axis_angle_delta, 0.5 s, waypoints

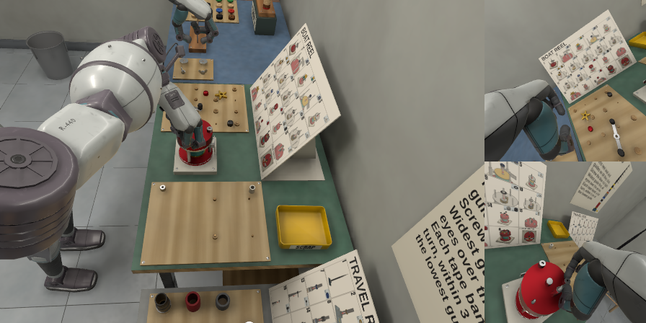R 585 -46 106, 1 1 -100, 61 -79 0, 2, tips 23 41 133, 28 73 135, 9 54 80. L 606 304 189, 0 0 -100, -100 0 0, 13, tips 24 -35 134, 26 -81 135, 9 -54 93. Base. Camera 643 -603 728, 11 62 -78, 99 -7 8

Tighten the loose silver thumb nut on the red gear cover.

right position: 0.0 0.1 -0.1; rotation: -0.89 0.43 0.13 0.3; gripper: 0.9; thumb: 0.1 -0.4 0.0; index: 0.0 0.4 0.0; middle: 0.0 0.2 -0.1
left position: 0.0 0.0 0.0; rotation: -0.31 -0.02 -0.95 0.6; gripper: 1.3; thumb: 0.0 0.1 0.0; index: 0.0 -0.1 0.0; middle: 0.0 0.0 -0.1
base: -0.1 0.0 0.0
